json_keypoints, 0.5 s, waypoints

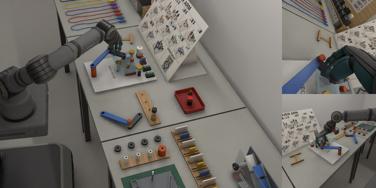R 495 161 72, 0 0 -100, 55 83 0, 12, tips 13 26 104, 18 50 105, 4 50 105. Camera 353 -1159 1134, 14 69 -71, 99 -16 4
{"arm": {"points": [494.6, 161.4, 192.2, 486.3, 148.0, 72.2, 504.0, 174.6, 72.2], "thumb": [12.8, 25.6, 103.9], "index": [17.6, 49.9, 105.0], "middle": [3.6, 50.2, 105.3]}}

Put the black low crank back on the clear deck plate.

{"arm": {"points": [494.8, 162.1, 188.2, 489.5, 153.5, 68.2, 500.9, 170.5, 68.3], "thumb": [17.4, 54.5, 89.9], "index": [16.4, 30.0, 95.7], "middle": [4.3, 39.1, 99.7]}}
